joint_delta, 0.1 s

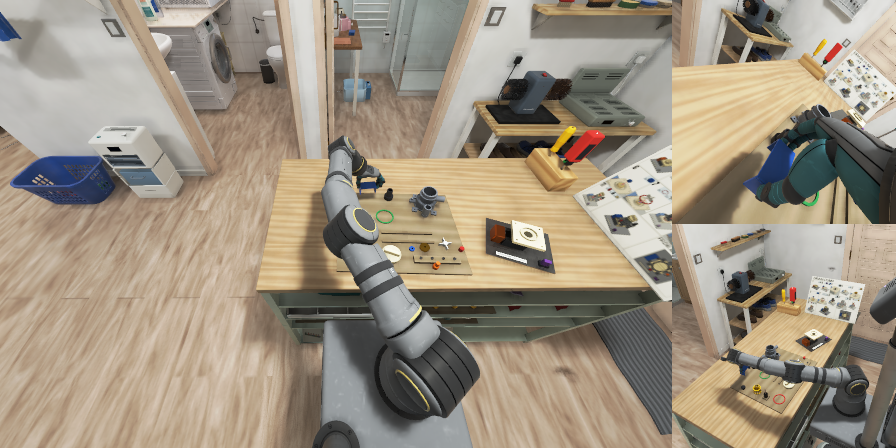R joints -37 72 -58 48 18 71 93, 641 42 82, 14 2 -99, 11 -99 0, 53, tips 13 6 104, 20 72 105, 5 72 105. Torso joints 594. Base. Head 0 53. Camera 14 159 678, 60 0 -80, 0 -100 0

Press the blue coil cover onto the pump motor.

R492460487532493504471485t501521497i499489499m500489498 B500500500 E501500
